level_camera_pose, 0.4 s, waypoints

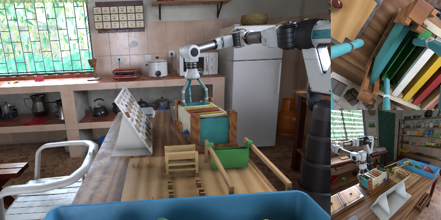R 147 341 1382, 3 100 0, 18 -1 -98, 114, tips 0 -58 200, 56 35 200, -56 34 199. Base. Camera 496, -1 26 97, 100 4 0
R537585595503600500518499402114t500500500i500500500m500500500 B500500500

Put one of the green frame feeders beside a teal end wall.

R537586595502600499518499402146t500501500i525504495m474504495 B500501500
